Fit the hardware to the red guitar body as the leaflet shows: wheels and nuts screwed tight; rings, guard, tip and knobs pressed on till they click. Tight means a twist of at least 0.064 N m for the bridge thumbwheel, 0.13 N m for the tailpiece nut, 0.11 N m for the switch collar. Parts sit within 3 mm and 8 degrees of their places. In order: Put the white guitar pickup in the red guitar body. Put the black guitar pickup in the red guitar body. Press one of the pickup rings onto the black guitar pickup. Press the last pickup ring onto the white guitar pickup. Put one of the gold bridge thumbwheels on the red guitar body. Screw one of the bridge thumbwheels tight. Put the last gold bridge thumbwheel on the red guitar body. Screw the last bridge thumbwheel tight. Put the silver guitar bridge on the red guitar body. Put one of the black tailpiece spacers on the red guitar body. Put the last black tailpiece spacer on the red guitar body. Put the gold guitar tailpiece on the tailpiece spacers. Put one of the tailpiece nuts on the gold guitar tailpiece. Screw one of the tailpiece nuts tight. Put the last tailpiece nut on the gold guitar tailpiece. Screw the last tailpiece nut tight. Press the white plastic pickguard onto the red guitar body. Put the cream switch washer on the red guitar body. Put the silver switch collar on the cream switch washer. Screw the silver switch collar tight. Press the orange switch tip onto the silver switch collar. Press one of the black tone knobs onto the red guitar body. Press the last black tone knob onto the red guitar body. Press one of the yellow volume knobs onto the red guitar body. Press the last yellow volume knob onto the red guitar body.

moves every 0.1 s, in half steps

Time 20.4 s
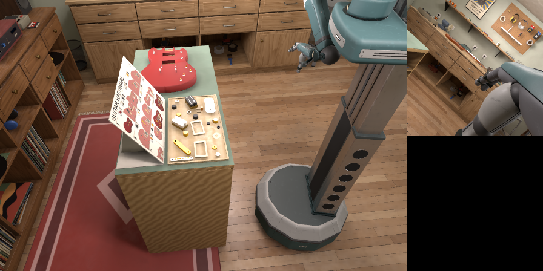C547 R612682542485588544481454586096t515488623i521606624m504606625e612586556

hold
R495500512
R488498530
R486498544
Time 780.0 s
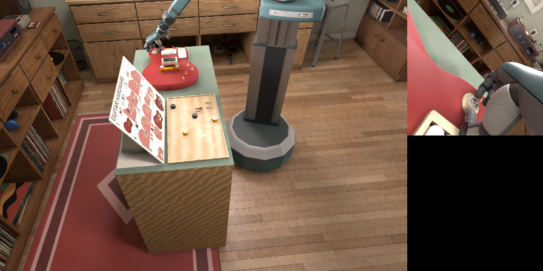C547 R425712627499599513400500494015t516526607i517568608m506543574e518600618

Rt500503500i500497500
R499502499t501505500i500495500
hold
R500502500497504500500i501495500
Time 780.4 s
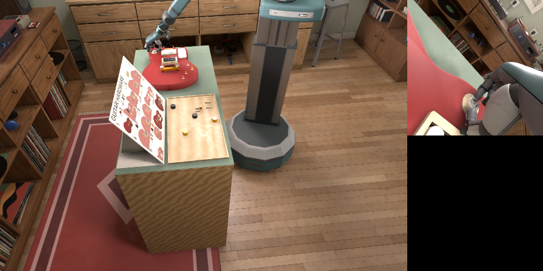C547 R424712627499599513400500495009t517529607i518563608m506543574e518600618

R500502500486518501500t501498500i501495500
R500502500475536501500i500499500
R501502501466546504500t501502498i500497498m500500499
R501502501465548506500t501508496i501494496m500500497
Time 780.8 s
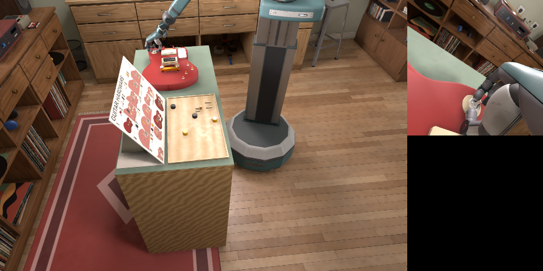C547 R424712626499600494402500520008t517529606i518561607m506543574e518600619

R501502501466548510500t502511495i502490495
R501502501467546513500t501508497i502492496m500500497
R501502501465546517500t501509496i502491495m500500497
R500502500465544520500i501490495m500500497
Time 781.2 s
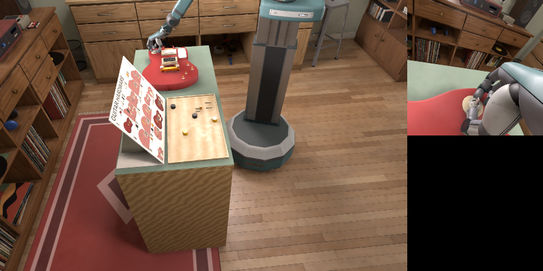C547 R424712625483595472414500551007t516531606i519562608m507543570e519599620

R500502500467540521500m500500497
R500502500471534522500m500500497
R500502500481522515500
Rt503508496i502489494m500500497
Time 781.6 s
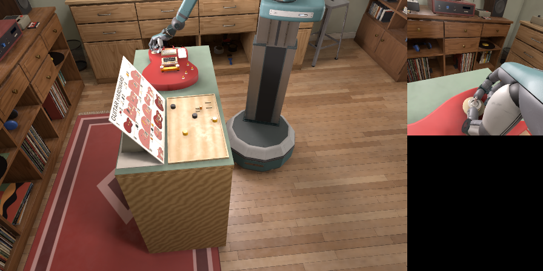C547 R424712625466586462426501568007t516531606i518562608m507543566e519599620

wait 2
Rt501504498i501494497
Rt499500500i500499500m500500501
Rt500498500i500502500
Rt499495500i499504500
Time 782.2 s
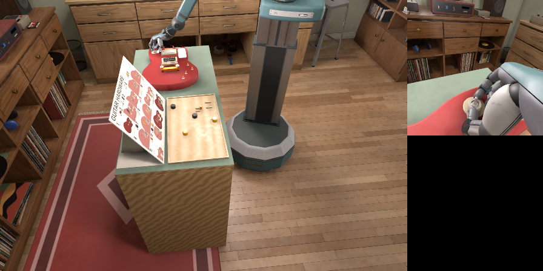C547 R424712625465586462426501568008t516530606i518563608m507543565e519599620

Ri499504500
hold
Ri500502500
Rt500499500
hold
Ri500501500
hold
Rt499499501
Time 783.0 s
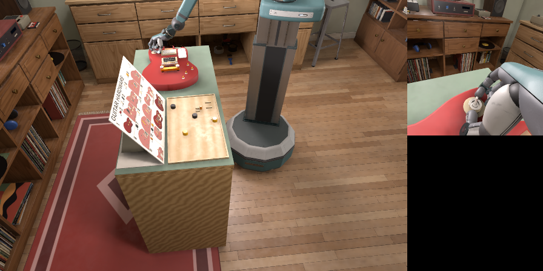C547 R424712625466586462426500567014t516526606i517567608m507543565e519599620

R499500499510490495500
R499500499525472482500
R497500500539454473500
R499500501547444473500i500499500
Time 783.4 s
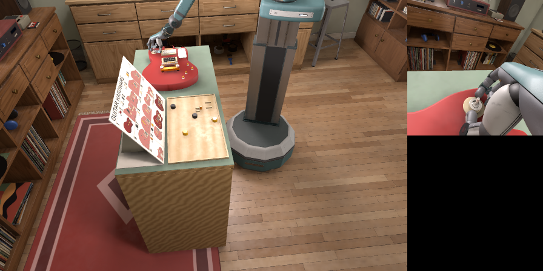C547 R424712625477592468418499557015t516526606i517568608m507543565e519599620

R500500500547438478500
R501500499547434484500
R501500499545438490500t497498500
R501502499539446496500
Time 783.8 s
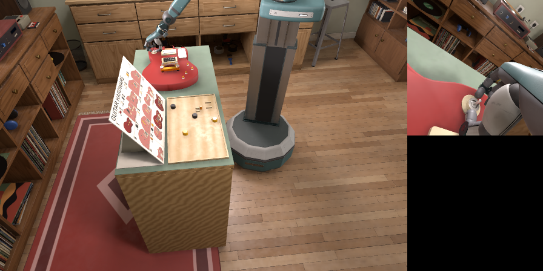C547 R425712626500600500401500512014t516526606i517567608m507543565e518600619

R500502497527462500500t498498500
R500500497513482501500t498499500
hold
Rt499500500
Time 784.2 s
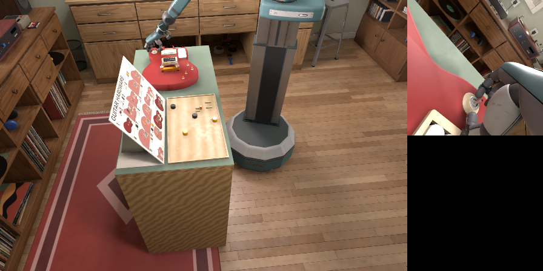C547 R425712627500599513400500494016t514525606i517567608m507543565e518600618

Rt500501500
Rt503504500i500495500m500500509
R499500499t504505500
Ri501495500
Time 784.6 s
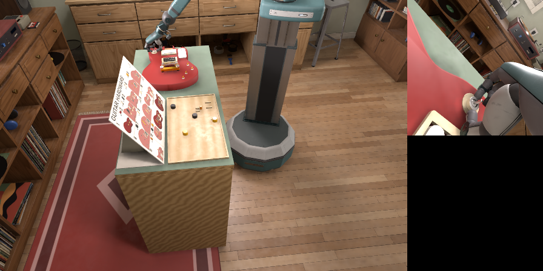C547 R424712627499599513400500494010t516528606i518563608m507543573e518600618

R500502497t502503500i500500499
R500502497t501503500i500501500
Rt501500499i501497499
Rt501506497i501491497m500500498
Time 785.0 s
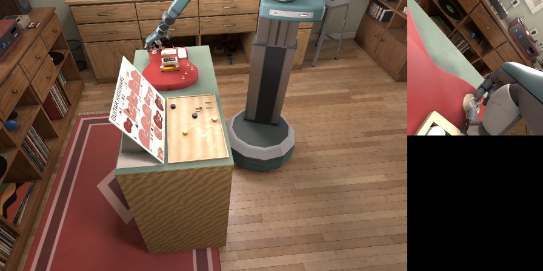C547 R424712626499599513400500494008t517530606i518562608m507543574e518600618

Rt501511495i502486494m500500497
R500500500497506500500t502511495i502488494m500500497
R501500501489516500500t502514494i503486493m500500497
R501500501483524501500t502512495i503487494m500500497
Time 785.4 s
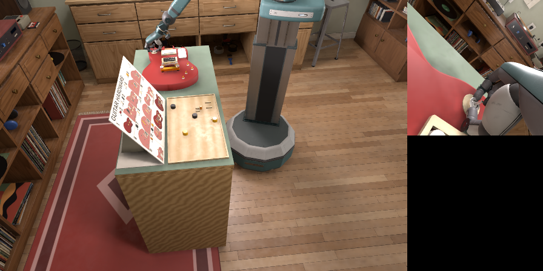C547 R424712626500600507400500502007t517531606i519561608m507544570e518600618

R501502501480528501500i502486493m500500497
R500502500480528501500t502514493i501485491m500500497
R501502501480528504500m500500497
R501502501485522502500i503484491m500500497
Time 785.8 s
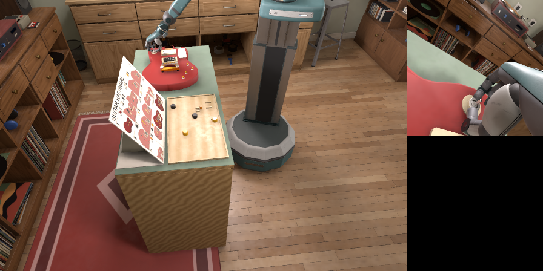C547 R425712626498600494402499521007t517531607i518561608m507544566e518600619

Rm500500497
hold
hold
R500502500493510502500m500501499
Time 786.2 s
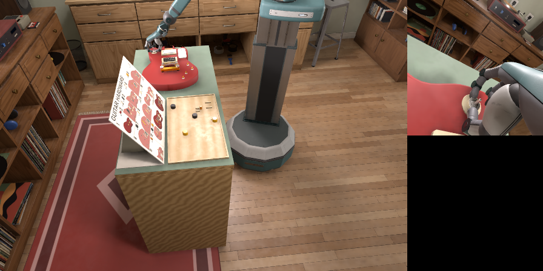C547 R425712626498600491403500524006t516531607i525560608m507544564e518600619

R500502500485520505500
R500502500482526508500
R500502500482526508500t505513493i496485490m500501499
R499502501482524508500
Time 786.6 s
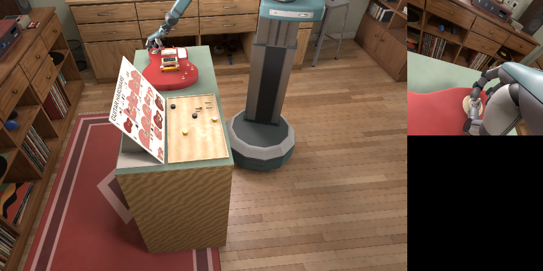C547 R424712625491597480409500541007t515532607i520562609m507545563e518599620

R499502501483522506500
R502502504489514506500
hold
hold
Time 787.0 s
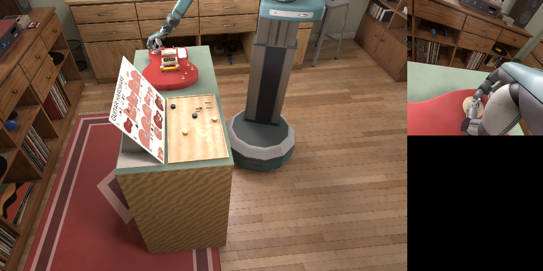C547 R424712625485596475412499548008t517531607i518562609m507545563e519598620

hold
R501502501499502499500
hold
R501502501492510503500
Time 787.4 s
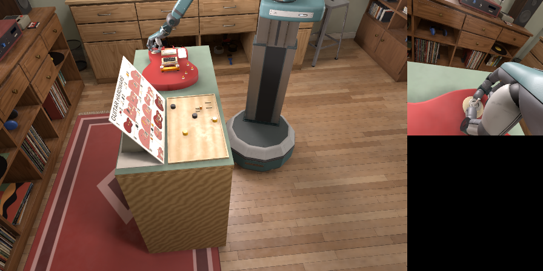C547 R424712625485595474413500549008t518531607i518561608m507545563e519598620

R501502501486518509500
R503502503481524512500
R503502503479524514500
R503502503481522515500
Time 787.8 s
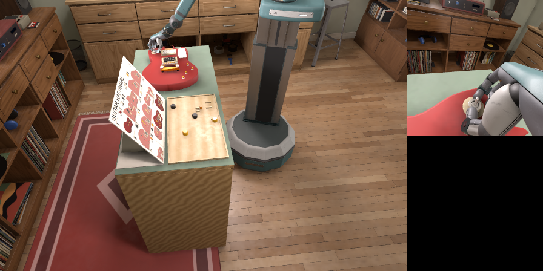C547 R424712625472590465422500562008t517531607i518562609m507545563e519598620

R501502501482518513500
R501502501489512509500
hold
hold
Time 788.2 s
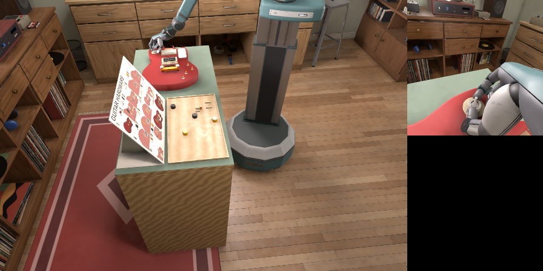C547 R424712625465586462426500567008t517531607i518562609m507545563e519598620

Rt503511496i502487493
Rt501504498i501495498
Rt500499500i500501500
Rt500496501i500503500
Rt499494501i499505500
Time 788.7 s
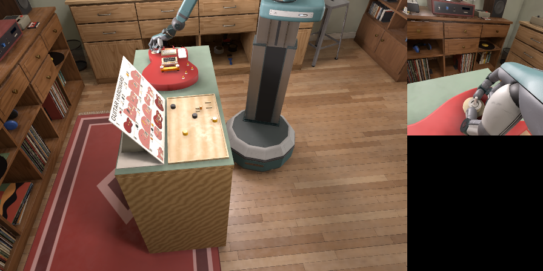C547 R424712625465586462426500567010t517530607i518563609m507545563e519599620

Rt499494499i499507499m500499505
Rt499495499m500498507
Rm500498507
Rt500501500m500500506
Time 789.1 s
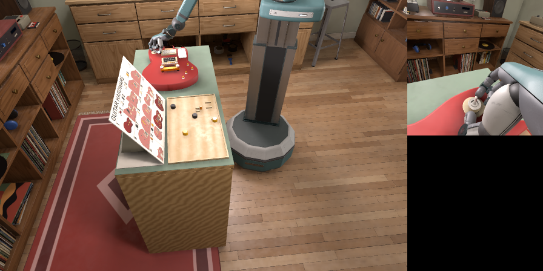C547 R424712625465586462426500567018t517523606i517569608m507543569e519599620

Rt501503500m500500505
hold
Ri500499500
R500500500503496497500i500498500
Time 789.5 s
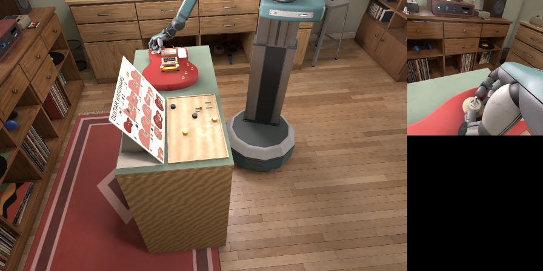C547 R424712625465586462426500567015t517526606i517570608m507543574e519599620

R499498499521476484500t500502499i501496499
R497498500540454472500t500507498i501492497m500500497
R497498497553436470500t500509497i502489496
R499498499556430475500t500498501i500502501m500500501
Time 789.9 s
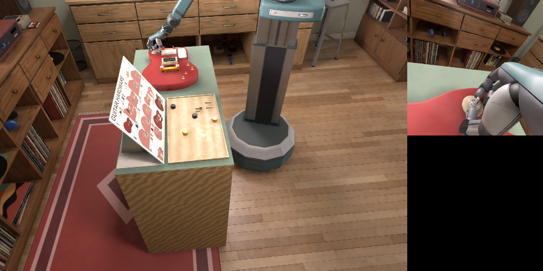C547 R425712626488597477410499544008t518530605i518563605m507543572e518599620

R497496500550432484500t499495502
R497498500542442490500i499506503
R500502500525464496500t498495501i499502501
R501502499
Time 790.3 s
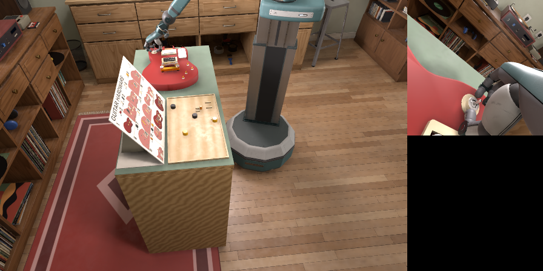C547 R425712627500600505400500506014t518526607i517568608m507543574e518600619

R501502499
hold
Rt500503500i501494499
R500502497500500500500t501504500
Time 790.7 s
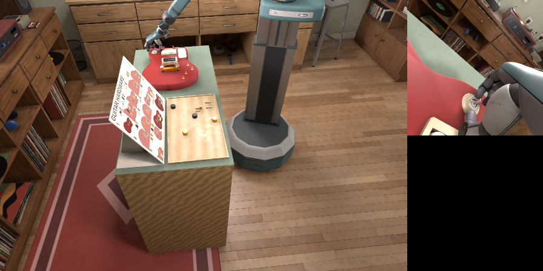C547 R425712627500600505400500505013t517526607i517565608m507543574e518600619

Ri501495500
R500502497t500504500i500495500
Ri500501500
Rt500503500i500501500
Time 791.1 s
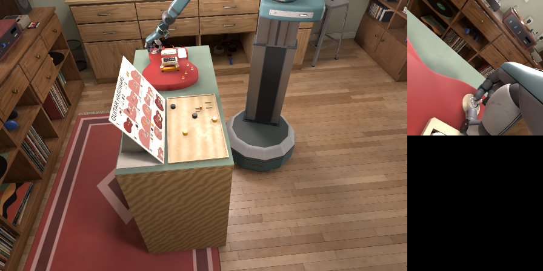C547 R425712626501600505400500504009t517530607i518563608m507543574e518600618

Rt501501499i501497499
Rt501507496i502489495m500500498
R499502499499502501500t502513494i503484492m500500497
R500500500490514502500t502515493i503483491m500500497
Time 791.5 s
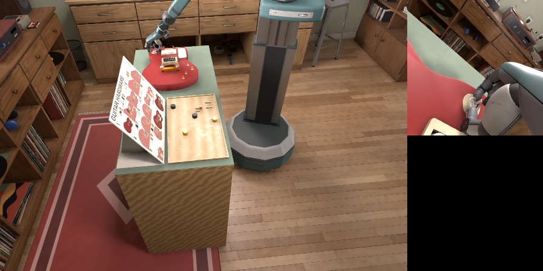C547 R425712626500600504400500506007t518530606i519561608m507543572e518600618

R503500500480528504500t502516493i503483491m500500497
R503502500475534504500t502516492m500500497
R501502501478532504500m500500497
R501502501485520502500i504482490m500500497
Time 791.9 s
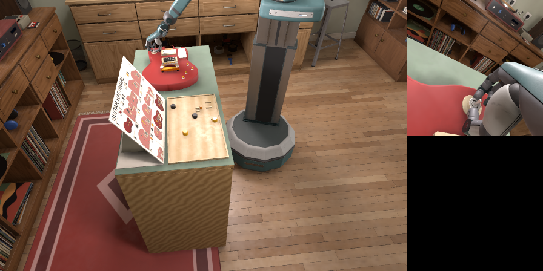C547 R425712626497599489404500527006t515531607i518562608m507543568e518599619

hold
Rm500500497
hold
R501502501499504501500m500500497
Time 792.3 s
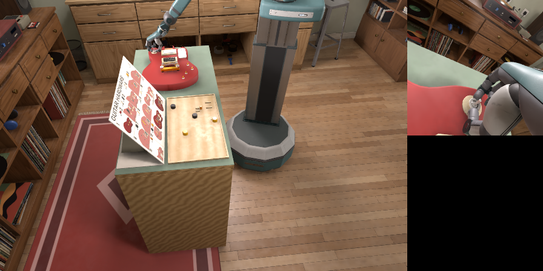C547 R425712626496599488404500529006t515531607i518562608m507543565e518599619

R501504501490514505500
R503504503480528506500
R503504503475534509500t506516491m500501499
R503504503476532511500
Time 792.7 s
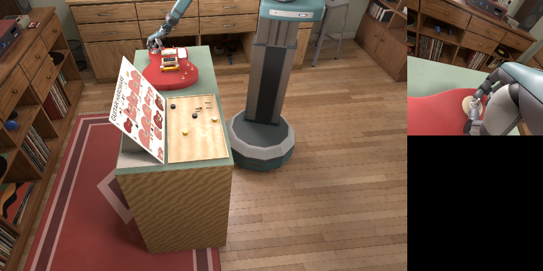C547 R425712626487596476411500545007t514531606i518562609m507544563e519599620

R501504501485520508500
hold
hold
R500502500489512506500
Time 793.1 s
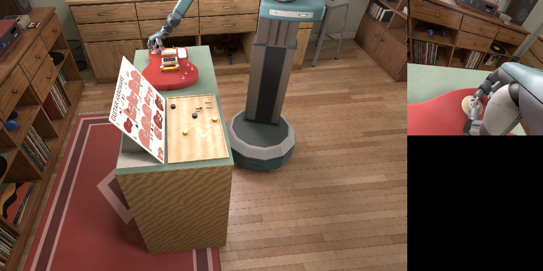C547 R425712626483595472414500551007t514532606i518562609m507544563e519598620

R500504500479524514500
R500504500475530518500
R499504499477526516500t508515492i504482489m500501500
R499504499485516511500
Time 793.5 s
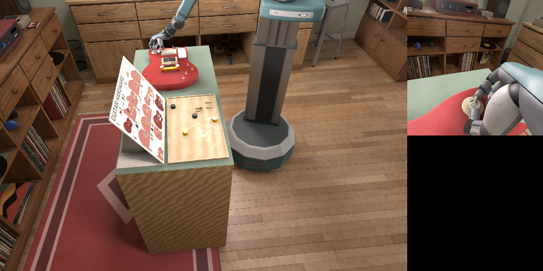C547 R424712625467587463425500566007t514532606i518562609m507545563e519598620

hold
R499504499499502501500
hold
hold
Rt504512495i503486492
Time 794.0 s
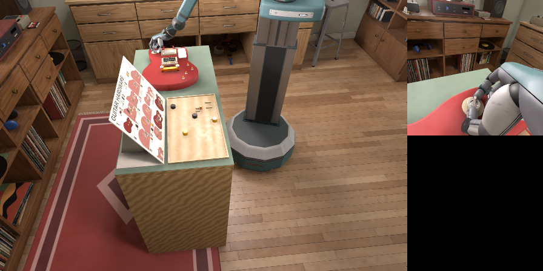C547 R424712625465586462426500567007t517531606i518562609m507545563e519598620

Rt501504499i501495498
Rt499499500i500501500
Rt499497500i499503500
Rt499494500i499506500
Rt500493501i499507500m500499505
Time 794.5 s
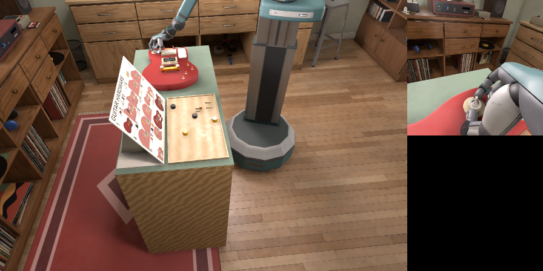C547 R424712625465586462426500567013t516527606i517565608m507545563e519599620

Ri499506499m500498507
Rt501497500m500498507
Rt501500500m500500506
Rt501502499m500500504
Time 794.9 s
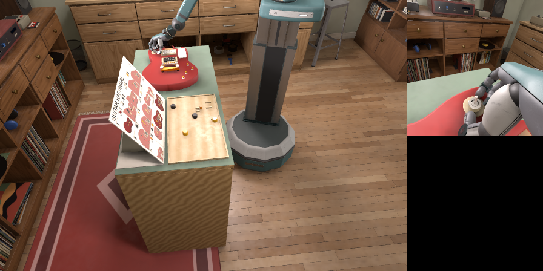C547 R424712625465586462426500567018t517524607i517569607m507543571e519599620

Rm500500503
Rt500502500
R500500500504496498500t500504499i500497499
R497500500523474484500t500509498i501492498m500500497
R496498499544450470500t501513495i502488495
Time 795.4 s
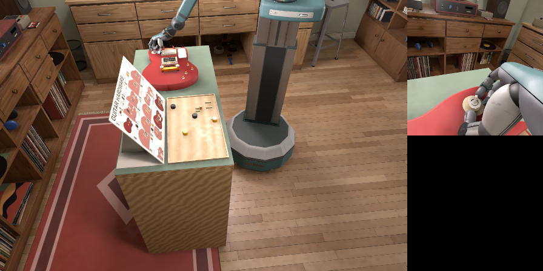C547 R424712625472589465422499562014t518525606i518566606m507543573e519599620

R494496500557430468500t500511496i501492497m500500497
R493496499561422475500t498500499i499504502m499500503
R496496499556424484500i499505503
R499498499548434492500i499506503m500500502
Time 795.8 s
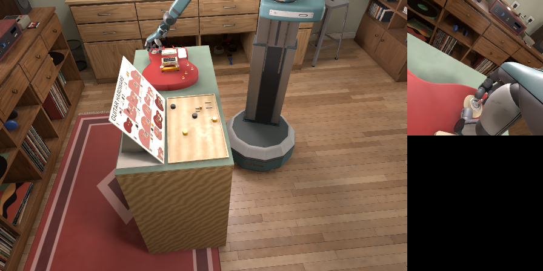C547 R425712626499600498401500516014t522526607i517566607m506543573e518600619

R500502500530458497500t493501499i500502501m500501501
Rt495500500i500499500
R500502494i500499499
Ri500499499
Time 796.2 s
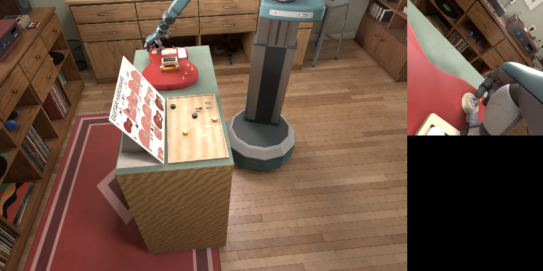C547 R425712627500599511400500498014t515527606i517568608m506544574e518600618

R500502497t502504501i501495500
R500502494t503504501
R498502493i500495500
Rt502502500i500495500
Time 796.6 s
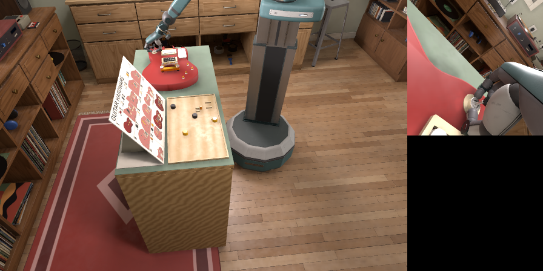C547 R424712626500599510400500497009t516530607i518563608m506544574e518600618

R500502497t501497500i500495500
Rt501500499i500498499
Rt501508496i501493496m500500497
Rt502515493i503488492
Rt502516493i503486492m500500497
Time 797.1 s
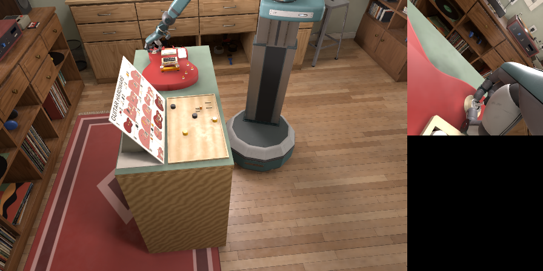C547 R424712626500599510400500497008t517530606i518561607m506544572e518600618

R500502500492512500500t502517492i503484491m500500497
R501502499482526499500m500500497
R501502499476532502500m500500497
R501504501476532502500i503483490m500500497
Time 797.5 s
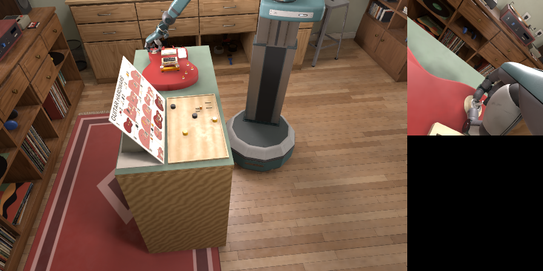C547 R424712625500600500401500511007t515531607i519562608m506544569e518600618

R501504501476532505500
R501504501479530505500m500500497
R503504503486520503500
Rt506516491m500500497
